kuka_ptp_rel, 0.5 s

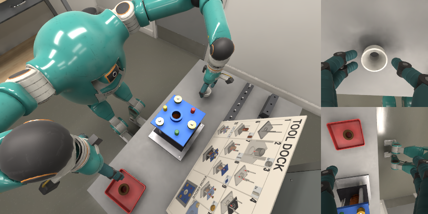R joints 140 82 -85 102 124 -107 -125, 437 -249 227, -17 1 -99, -99 1 17, 126, tips 0 -76 145, 12 74 146, -12 74 147. L joints 117 75 -84 101 -79 84 -39, 531 242 47, 0 0 -100, -1 -100 0, 60, tips 0 39 145, 12 -38 146, -12 -38 146. Torso joints 364. Base. Camera 626 -185 634, -32 34 -88, 79 61 -6

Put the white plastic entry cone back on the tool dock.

L: PTP_REL {A1 -0.89, A2 -0.13, A3 -0.23, A4 0.11, A5 -0.67, A6 -0.90, A7 0.05}
L: GRIP(50.9)
L: SET_thumb({thumb_x 0.0, thumb_y -4.5, thumb_z 0.4})
L: SET_index({index_x 0.0, index_y 4.7, index_z 0.0})
L: SET_middle({middle_x 0.0, middle_y 5.0, middle_z -0.1})
